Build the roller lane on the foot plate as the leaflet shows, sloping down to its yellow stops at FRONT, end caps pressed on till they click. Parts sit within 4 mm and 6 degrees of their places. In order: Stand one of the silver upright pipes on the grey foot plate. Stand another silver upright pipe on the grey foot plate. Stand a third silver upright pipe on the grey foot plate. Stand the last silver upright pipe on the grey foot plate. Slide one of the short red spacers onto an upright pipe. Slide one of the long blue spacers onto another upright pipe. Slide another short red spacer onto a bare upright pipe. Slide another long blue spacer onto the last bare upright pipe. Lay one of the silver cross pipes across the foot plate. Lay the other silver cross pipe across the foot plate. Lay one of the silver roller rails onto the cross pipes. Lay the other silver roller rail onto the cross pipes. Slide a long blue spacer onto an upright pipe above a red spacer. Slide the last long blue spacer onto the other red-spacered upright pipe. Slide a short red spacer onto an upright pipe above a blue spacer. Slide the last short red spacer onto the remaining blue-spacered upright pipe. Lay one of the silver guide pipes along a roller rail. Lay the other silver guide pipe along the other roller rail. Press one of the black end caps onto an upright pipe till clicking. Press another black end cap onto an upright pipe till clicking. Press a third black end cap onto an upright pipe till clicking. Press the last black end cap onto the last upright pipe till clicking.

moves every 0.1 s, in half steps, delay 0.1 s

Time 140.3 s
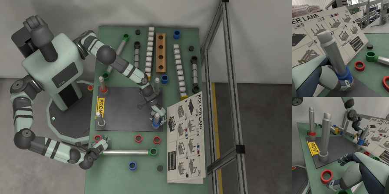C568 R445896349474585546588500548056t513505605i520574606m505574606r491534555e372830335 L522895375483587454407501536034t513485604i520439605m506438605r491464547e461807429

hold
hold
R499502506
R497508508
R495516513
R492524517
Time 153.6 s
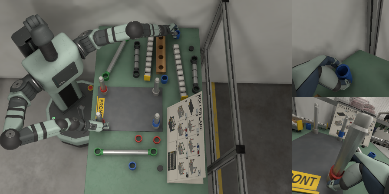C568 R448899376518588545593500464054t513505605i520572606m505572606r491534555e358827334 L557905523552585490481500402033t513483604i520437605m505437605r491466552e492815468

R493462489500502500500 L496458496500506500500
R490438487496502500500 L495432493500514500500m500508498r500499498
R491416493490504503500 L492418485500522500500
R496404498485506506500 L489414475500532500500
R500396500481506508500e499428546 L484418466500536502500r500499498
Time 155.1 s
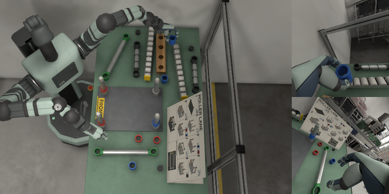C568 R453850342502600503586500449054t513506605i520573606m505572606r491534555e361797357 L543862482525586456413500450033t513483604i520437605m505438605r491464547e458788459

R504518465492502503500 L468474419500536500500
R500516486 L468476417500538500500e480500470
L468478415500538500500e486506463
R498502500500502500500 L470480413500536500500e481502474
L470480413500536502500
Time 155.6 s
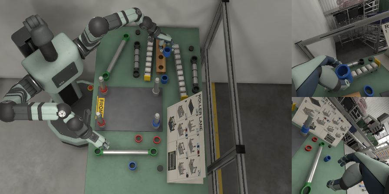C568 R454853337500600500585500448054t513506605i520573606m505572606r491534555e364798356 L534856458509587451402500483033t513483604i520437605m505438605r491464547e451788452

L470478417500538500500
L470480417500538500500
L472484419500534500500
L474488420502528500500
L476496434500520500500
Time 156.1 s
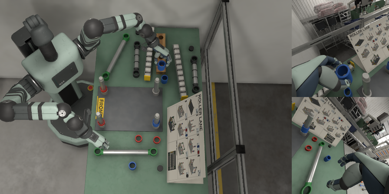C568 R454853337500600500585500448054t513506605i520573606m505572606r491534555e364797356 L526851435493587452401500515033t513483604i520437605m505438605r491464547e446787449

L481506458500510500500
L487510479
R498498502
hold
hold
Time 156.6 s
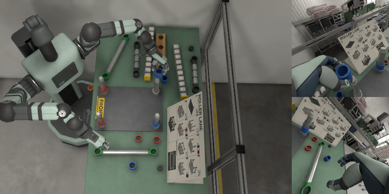C568 R454853337500600500585500448054t513506605i520573606m505572606r491534555e364797356 L524853429490587452402500519033t513483604i520437605m505438605r491464547e445788446

hold
hold
L497500494
L495504489498502500500
L492506485
L492508485498500498500
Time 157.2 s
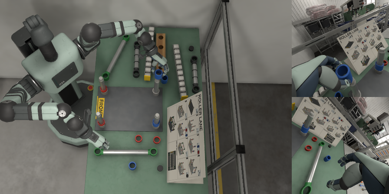C568 R454853337500600500585500448054t513506605i520573606m505572606r491534555e364797356 L523854427490587452402500520033t513483604i520437605m505438605r491464547e444788446

L492508487
L493510493
L496512498
L498516500t500486498r500499499
L498518502
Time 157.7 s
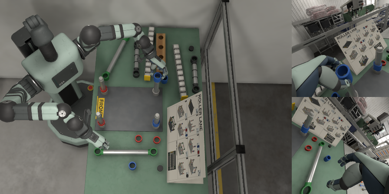C568 R454853337500600500585500448054t513506605i520573606m505572606r491534555e364797356 L522857425491587451402501520033t513484604i520438605m505438605r491464547e444789443

L498518502e513508488
L498520502
L500522502
L498530502
L498540502
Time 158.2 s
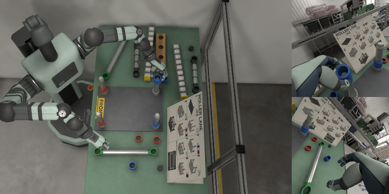C568 R454853337500600500585500448054t513506605i520573606m505572606r491534555e364797356 L522864425491587451402501520033t512484605i520438605m505438605r491463546e448791442

L498548500
L498554500
L498560500
L498564502
L498562502e543530485
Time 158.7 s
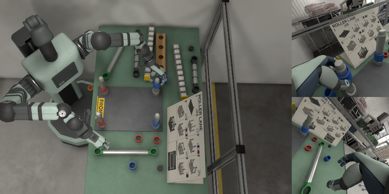C568 R454853337500600500585500448054t513506605i520573606m505572606r491534555e364797356 L522879425491587451402501520033t512484605i520438605m505438605r491463546e457796439

L498558502e541532485
L498550500
L496542500
L496534500
L498526500
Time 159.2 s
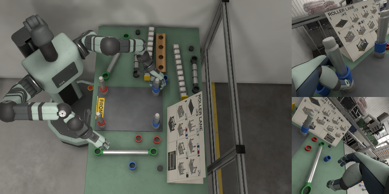C568 R454853337500600500585500448054t513506605i520573606m505572606r491534555e364797356 L522892425491587451402501520033t512484605i520438605m505438605r491463546e464802437

L498516500
L498508500
L496504500
hold
hold
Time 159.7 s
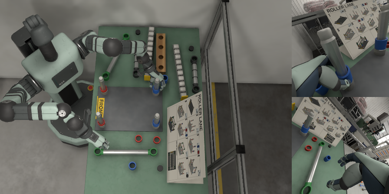C568 R454853337500600500585500448054t513506605i520573606m505572606r491534555e364797356 L522895425491587451402501520033t512484605i520438605m505438605r491463546e467804437

L498502500t501489498i500505499m500506499
L498500502t500496500i500502500m500502500
L498498502t500501500i500499500m500499500
L496496504
L499488508t500501500i500499500m500499500
L499476512i500499500m500499500
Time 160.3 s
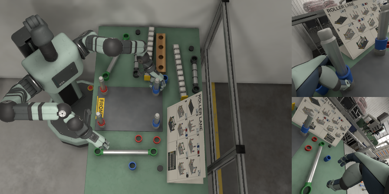C568 R454853337500600500585500448054t513506605i520573606m505572606r491534555e364797356 L522895425490587451402500520037t513486605i520436606m505436605r491463546e467803438

L498450518t500503500i500497500m500497500
L497422523t500506500i500494500m500494500r500501502
L500398516t500508500i500492500m500491500r500501504e444458517
L501388510m500494500r500501504e437462514
L495390513r500501504e438466519
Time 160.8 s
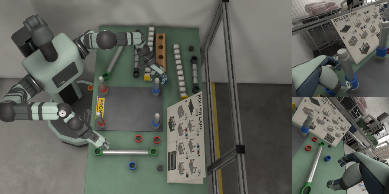C568 R454853337500600500585500448054t513506605i520573606m505572606r491534555e364797356 L523876429491587451402501520050t512492605i520429606m505429605r491464549e455793443

L486400522r500501504e445470527
L478426537500508500500r500501504e466474536
L473454547502518500500r500501504
L477480543504528500500
L484494532506534499500
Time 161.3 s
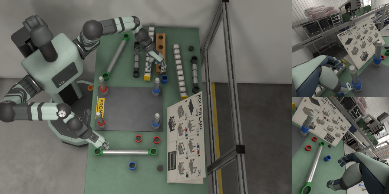C568 R454853337500600500585500448054t513506605i520573606m505572606r491534555e364797356 L518856438487587453404501528054t513494605i520427606m505428605r491466555e447786453

L487502526506538497500
L487502524506540497500
L485504524506538497500
L485506524505538495500
L484506522505538495500
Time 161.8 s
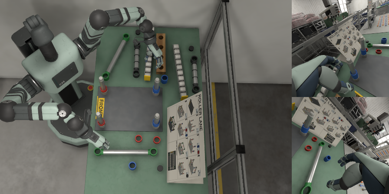C568 R454853337500600500585500448054t513506605i520573606m505572606r491534555e364797356 L514857445474590465420500560054t513494605i520427606m505428605r491466556e455786464

L484506522505538495500e521502540
L484508522504538496500e521502542
L484508522504538496500e519504542
L485508524504538496500e517506540
L485508524503538494500e518508530
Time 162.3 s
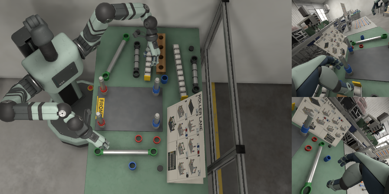C568 R454853337500600500585500448054t513506605i520573606m505572606r491534555e364797356 L510859451469593480446500584054t513494605i520427606m505428605r491466556e460787475

L482510522503538494500e519508524
L482512520503538494500e514508531
L482512522503538494500
L482510522501538494500
L482512522501536494500e515510520
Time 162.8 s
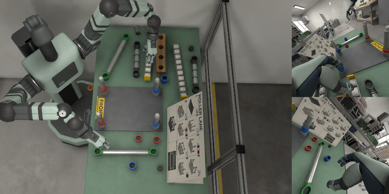C568 R454853337500600500585500448054t513506605i520573606m505572606r491534555e364797356 L506863458470595494480500598054t513494605i520427606m505428605r491466556e464789482

L484514522501538494500e513508523
L484514522501538494500
L484514522499538494500e513508509
L484514522499538494500e510508513
L484512522499538492500
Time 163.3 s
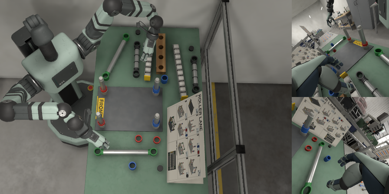C568 R454853337500600500585500448054t513506605i520573606m505572606r491534555e364797356 L503867464475597504516500599054t513494605i520427606m505428605r491466556e467791486

L484514520499538492500
L484516520497538494500e510508499
L486518518497538494500e510506499
L484518518497538494500e510506485
L484518518497536494500e510504479
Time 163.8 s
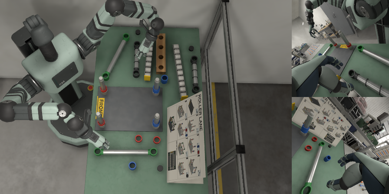C568 R454853337500600500585500448054t513506605i520573606m505572606r491534555e364797356 L500872470483598509550500587054t513494605i520427606m505428605r491466556e470792484

L484518518497536494500e507504477
L484520518497538494500e512504466
L486522518495538495500e512506462
L488522518496538496500e512506462
L488524516496538496500e513510454
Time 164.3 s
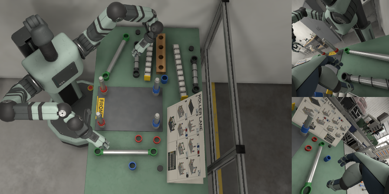C568 R454853337500600500585500448054t513506605i520573606m505572606r491534555e364797356 L497878475492599510577500564054t513494605i520427606m505428605r491466556e472793476

L488524514493538495500e512514448
L489526511493538495500e508514451
L491526509494538497500e510516450
L493524509494538499500
L493524509494538499500
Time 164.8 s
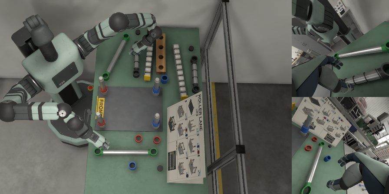C568 R454853337500600500585500448054t513506605i520573606m505572606r491534555e364797356 L495884478497600506593500537054t513494605i520427606m505428605r491466556e474797465

L493528509494538497500
L493532507494536497500
L493532505496532498500
L495528505498522500500
L496522502498512500500
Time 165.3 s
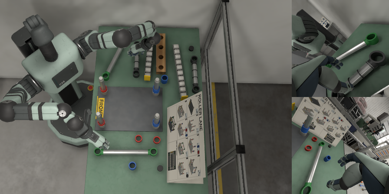C568 R454853337500600500585500448054t513506605i520573606m505572606r491534555e364797356 L494893480500600501600500501054t513494605i520427606m505428605r491466556e479807447

L498514502
hold
hold
hold
L498504498i499500500m500502500
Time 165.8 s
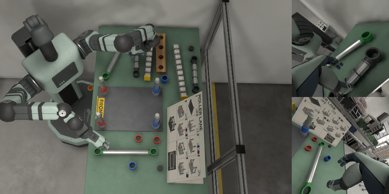C568 R454853337500600500585500448054t513506605i520573606m505572606r491534555e364797356 L494896480500600501600500498054t513494605i520427606m505428605r491466556e479809446

L496512498t500497500i499503500
L496526500m500502500
L496538500t500500499i500499500
L498540500t500497500i500501500m500503500r500500499
L498538498t500501500m500501500r500500499
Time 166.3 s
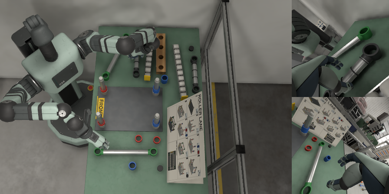C568 R454853337500600500585500448054t513506605i520573606m505572606r491534555e364797356 L494904479500600501600500498050t513492605i520429606m505430605r491466556e483814444

L498528498498500498500t500498500i500501500m500501500
L498516500t500500499i500501500m500499500r500500501
L496506500t500499500r500500501
hold
hold
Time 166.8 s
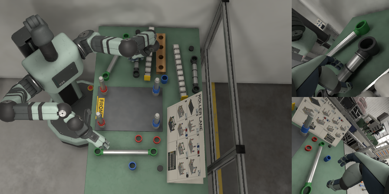C568 R454853337500600500585500448054t513506605i520573606m505572606r491534555e364797356 L494908479500600500600500498048t513491605i520430606m505430605r491466556e485817444

hold
Lt500497500i500503500m500504500
Lt500493500i500506500m500507500
Lt500490500i500509500m500510500
Lt500489500i500511500m500511500
Lt500489500i500511500m500512500
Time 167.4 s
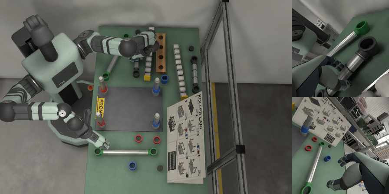C568 R454853337500600500585500448054t513506605i520573606m505572606r491534555e364797356 L494908479501600500600499498030t513482605i520439606m505440605r491466556e484816444

Lt500492500i500512500m500512500
Lt500497499i500503499m500502499
Lt501487496i499505498m500505497r500500498
Lt502477492i499507496m499507495
Lt502475491i499510496m499510495r500500497
